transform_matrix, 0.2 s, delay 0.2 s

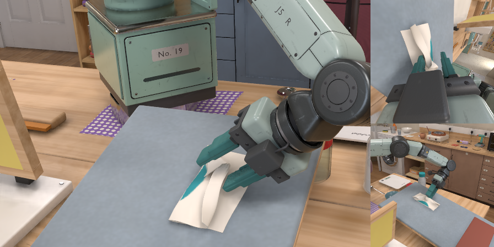R 63 494 126, 47 -62 -62, 55 -34 76, 42. Camera 317 1065 508, -31 -84 -45, -92 37 -7
matrix: 0.688 0.553 0.471 0.063 0.703 -0.344 -0.623 0.494 -0.182 0.759 -0.625 0.126; gripper: 0.042

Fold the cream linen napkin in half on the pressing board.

matrix: 0.688 0.552 0.471 0.050 0.702 -0.344 -0.624 0.515 -0.183 0.760 -0.624 0.154
